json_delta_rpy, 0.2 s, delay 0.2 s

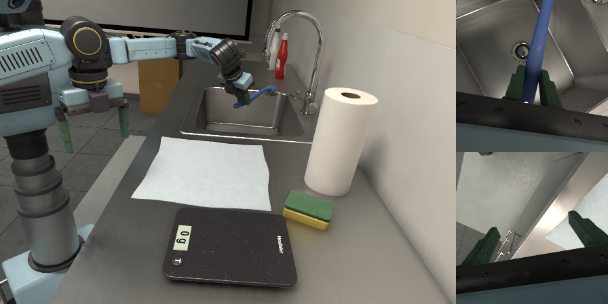R 417 65 1016, 0 0 -100, 0 100 0, 110. L 336 613 977, -5 58 -81, 100 10 1, 24. Camera 1020 -154 1332, -61 63 -48, 69 72 8

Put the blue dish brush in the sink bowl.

{"left": {"position": {"x": -5.1, "y": 12.0, "z": -42.1}, "rotation": {"roll": 0.1, "pitch": -0.1, "yaw": 1.0}, "grip": 0.00}}
